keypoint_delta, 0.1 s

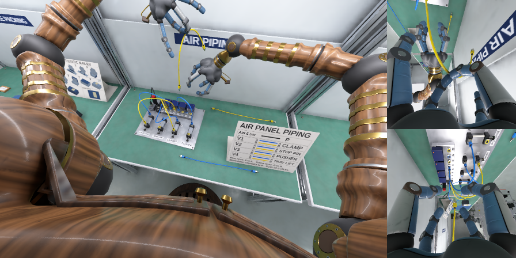R 14 530 602, -57 82 11, -74 -44 -51, 70, tips 0 -45 179, 45 0 178, 0 45 178, -45 0 178. L -32 296 676, 63 78 0, -48 39 78, 0, tips 0 7 164, 116 0 177, 0 -10 164, -116 0 177. Base. Camera 869, 0 86 50, 100 0 0

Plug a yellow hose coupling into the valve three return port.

R477498504500500502499501502t500500500i500500500m500500500r500500500 L500498500t500482483i500500500m500528474r501500500 B500500500
